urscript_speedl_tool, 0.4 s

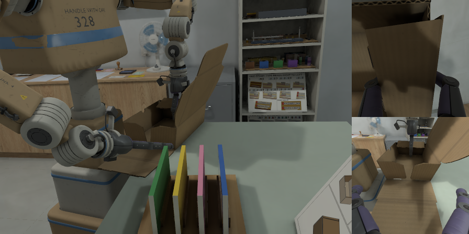R -126 317 717, 38 37 85, 91 0 -41, 126, tips 0 -101 127, 0 101 130. L -5 346 985, 0 100 0, 42 0 91, 49, tips 0 33 146, 0 -33 146. Base. Camera 1169, -2 33 94, 100 7 0

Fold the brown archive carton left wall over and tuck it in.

speedl(in_tool([0.018, -0.008, 0.075, -0.07, 0.07, 0.01]), a=5) # right
rq_move(0) # right
set_thumb([0.000, 0.000, 0.000]) # right
set_index([0.000, 0.000, 0.000]) # right
speedl(in_tool([0.001, 0.000, 0.000, 0.00, 0.00, 0.00]), a=5) # left
rq_move(186) # left
set_thumb([0.000, 0.000, 0.000]) # left
set_index([0.000, 0.000, 0.000]) # left
set_base([0.000, 0.000, 0.000])
